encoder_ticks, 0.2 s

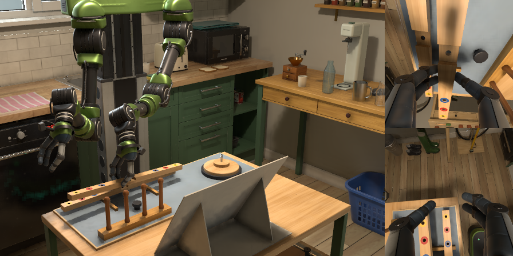R joints 36 18 117 8 -87 130, 506 -573 199, 5 -50 -87, -99 -11 0, 50, tips 0 -34 146, 12 33 147, -12 33 147. L joints -51 47 52 -29 -65 -110, 566 -340 96, 5 -29 -95, 99 14 1, 24, tips 0 16 144, 12 -24 146, -12 -24 146. Torso joints 634. Base. Camera 1964 -978 847, -78 53 -34, 56 83 0
2456,2250,3379,2142,1060,3527,50,0,-34,146,12,33,147,-12,33,147,1465,2582,2634,1718,1305,796,24,0,16,144,12,-24,146,-12,-24,146,634,0,0,2048

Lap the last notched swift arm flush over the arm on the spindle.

2456,2250,3379,2142,1061,3527,49,0,-34,146,12,33,146,-12,33,146,1464,2584,2638,1720,1297,791,9,0,-11,130,12,1,136,-12,1,137,634,0,0,2048
